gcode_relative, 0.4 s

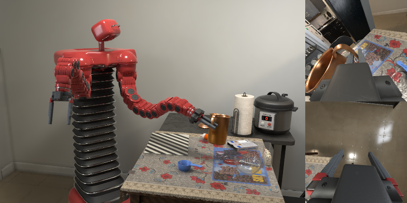R 710 -493 347, 31 -26 -91, -70 -72 -4, 80. L 877 316 227, 88 33 -35, 18 -90 -39, 12. Camera 2069 -869 779, -81 53 -24, 54 84 0

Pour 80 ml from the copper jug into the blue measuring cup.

T1 G91 G1 X0.1 Y-0.4 Z-0.2
T2 G91 G1 X14.6 Y-83.4 Z13.8 A-14.5 B-4.0 C0.8 S0.0
